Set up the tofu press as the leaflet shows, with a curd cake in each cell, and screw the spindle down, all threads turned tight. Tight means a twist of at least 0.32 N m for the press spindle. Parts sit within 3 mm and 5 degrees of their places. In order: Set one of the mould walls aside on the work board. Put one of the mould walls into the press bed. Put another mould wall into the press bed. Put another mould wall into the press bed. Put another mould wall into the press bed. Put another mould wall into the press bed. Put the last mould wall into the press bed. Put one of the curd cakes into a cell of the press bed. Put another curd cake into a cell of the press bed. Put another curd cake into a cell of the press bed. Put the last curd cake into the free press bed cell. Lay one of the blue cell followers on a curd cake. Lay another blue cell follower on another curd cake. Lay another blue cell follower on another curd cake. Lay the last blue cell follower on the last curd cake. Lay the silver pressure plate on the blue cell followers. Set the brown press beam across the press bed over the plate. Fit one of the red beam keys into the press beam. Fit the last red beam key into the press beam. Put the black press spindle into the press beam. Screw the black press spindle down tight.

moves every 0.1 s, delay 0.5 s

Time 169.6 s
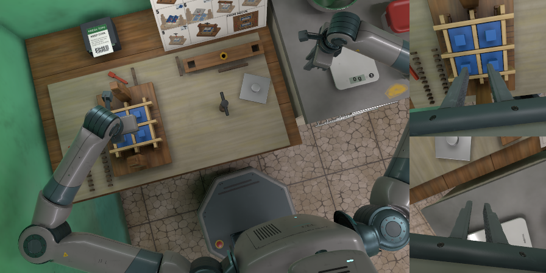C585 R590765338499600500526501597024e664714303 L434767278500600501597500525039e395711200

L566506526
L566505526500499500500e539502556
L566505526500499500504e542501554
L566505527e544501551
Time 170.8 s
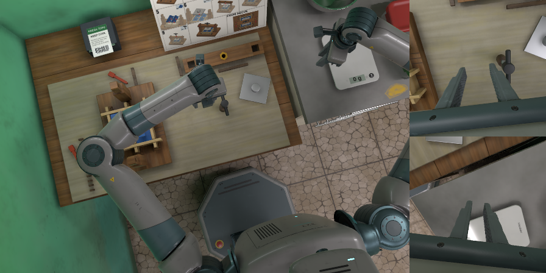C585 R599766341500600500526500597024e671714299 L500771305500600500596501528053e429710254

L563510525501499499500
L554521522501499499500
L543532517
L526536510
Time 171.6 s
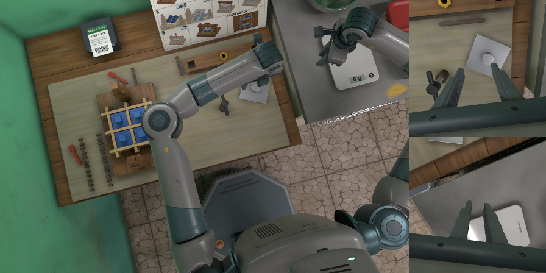C585 R599766341500600500526500597024e671714299 L542778323500600499595501531057e469713276

hold
hold
hold
R499499498
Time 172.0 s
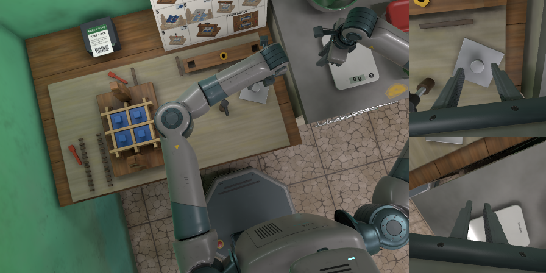C585 R599766341500600500526500597024e671714299 L547788325500600500595500531057e476720278

R498499498 L498499499
R497498498
hold
hold
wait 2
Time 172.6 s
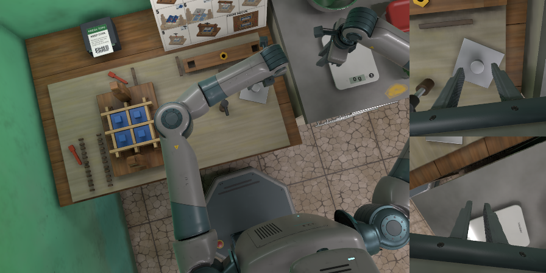C585 R599766341500600500526500597024e671714299 L547788325500600500595500531057e476720278

L500507497
L500514496
L499522496
L499523497500499500500e503513499
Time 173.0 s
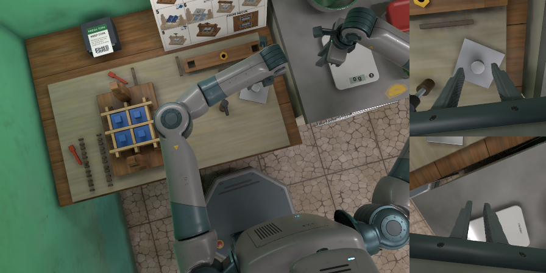C585 R598766341500600500526500597024e671714299 L547788325500600500595500531057e476720277

L499520498e503511499
L500515498e504507500
L500509499
hold
L499500499
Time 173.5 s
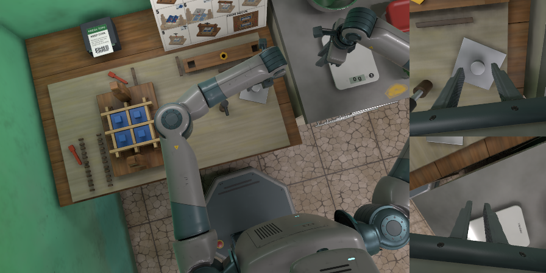C585 R598766341500600500526500597024e671714299 L547792325500600500595500531057e476723277

L499499498500500500460
L499498498500500500460
L499498499500500500460
L499498499500500500490
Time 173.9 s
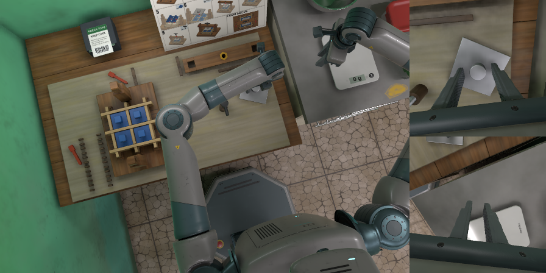C585 R598766341500600500526500597024e671714299 L547798324500600500595500532057e476725277

L499498499500500500490
L499498499500500500490
hold
hold
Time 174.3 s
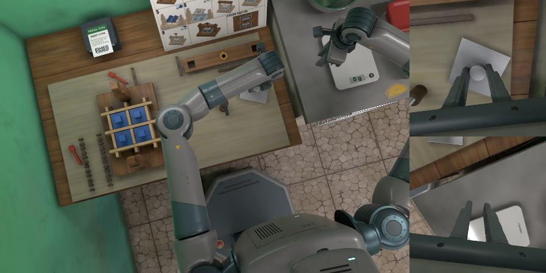C585 R598766341500600500526500597024e671714299 L547799324500600500595500532035e476725277

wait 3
L500498498
hold
hold
L500486498
L499473498
L498454498
L494442496
L484438493501499500500
L472440489500497500500e473465495
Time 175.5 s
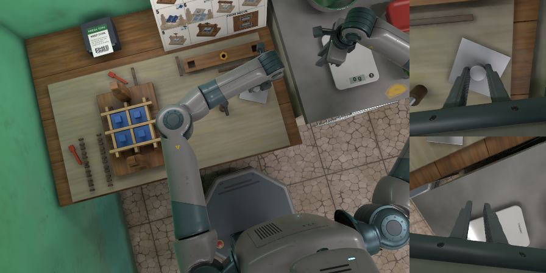C585 R598766341500600500526500597024e671714299 L547799324500600499595500532033e476725277

L457453484500495500500
L446465480500494500500
L439480477500493500500
L435489476499493500500
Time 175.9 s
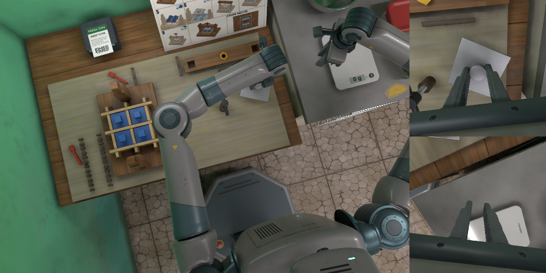C585 R598766341500600500526500597024e671714299 L546787324500600500595500532033e475719277

L434496475499492500500
L434498475499493500500e444502468
L434499475500493501500e447501466
R500499498 L433499476499493501500e448501463
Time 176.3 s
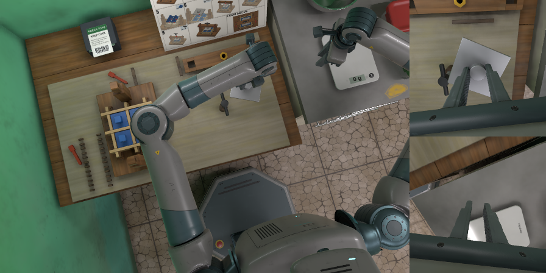C585 R598766341500600500526500597024e671714299 L532769319500600501593500537033e463709274

L433499475499492500500e451501460
L434498476499492500500
L434498476500492500500
L434498476500493501500
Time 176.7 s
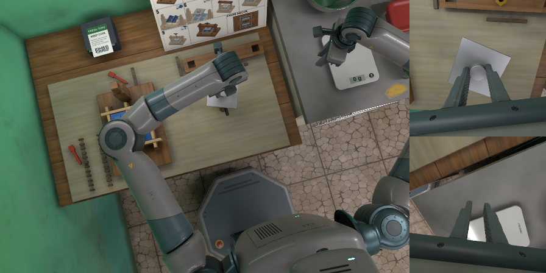C585 R598766341500600500526500597024e671714299 L511768312500600501590499544033e443709265

L434498475500493500500
L434498475500493500500
L434498476500492500500
L434498476500493501500e470499452
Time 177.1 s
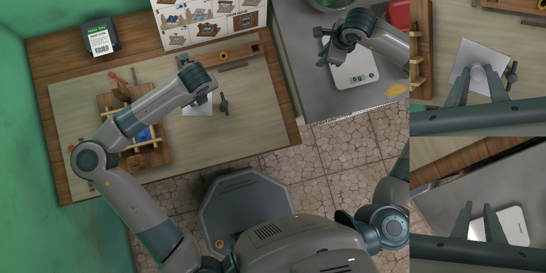C585 R598766341500600500526500597024e671714299 L489768304500600500585500552033e425709251

L435498476500493501500e474499452
L436498476500493501500e478499453
L438499477500493500500e480501456
L443500479500493500500e484500461
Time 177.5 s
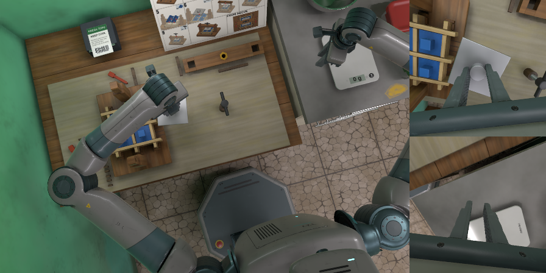C585 R598766341500600500526500597024e671714299 L467768296500600500581499559033e411710235

L458506484
L474511490500497501500
L489510495
hold
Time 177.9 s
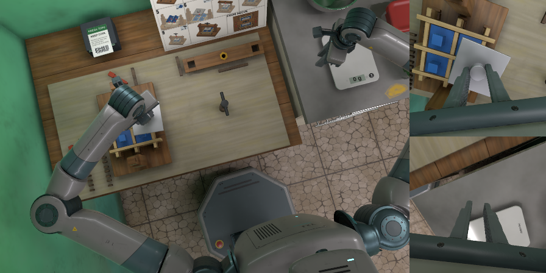C585 R598766341500600500526500597024e671714299 L445768289500600501576500565033e401710218

hold
hold
hold
hold
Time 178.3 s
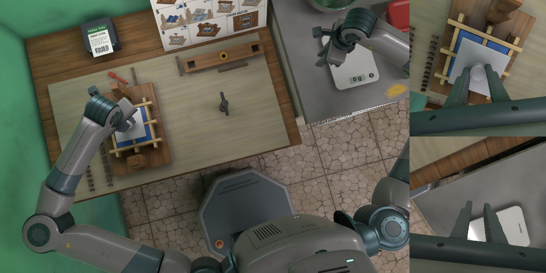C585 R598765341500600500526500597024e671714299 L431771284500600501572500569033e397711206

hold
L501499499
L502499500
hold
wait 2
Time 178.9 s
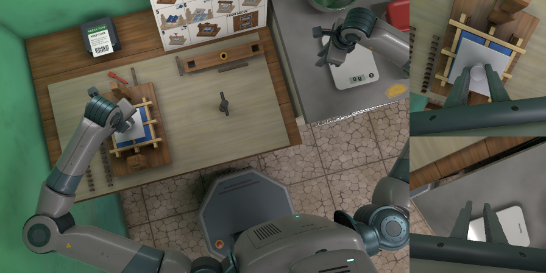C585 R598766341500600500526500597024e671714299 L430772284500600500572500570033e397712206

hold
L501499498500499500500
L501500498
L501502498
L501503499500499500500
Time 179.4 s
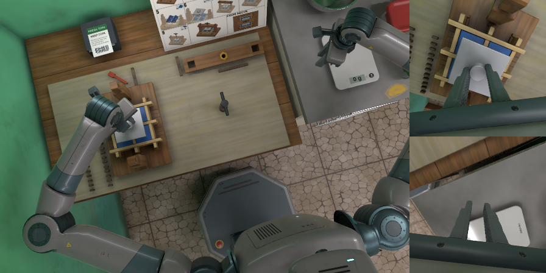C585 R598766341500600500526500597024e671714299 L431772284500600500572500570033e397712206

L501503499
L501503499
L501503499
hold
hold
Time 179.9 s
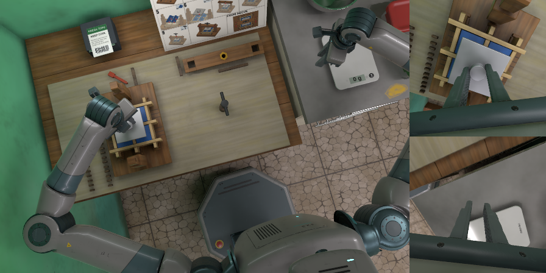C585 R598766341500600500526500597024e671714299 L431773284500600500571500570033e397712206

hold
hold
L500500499500500500514
L500500499500500500513
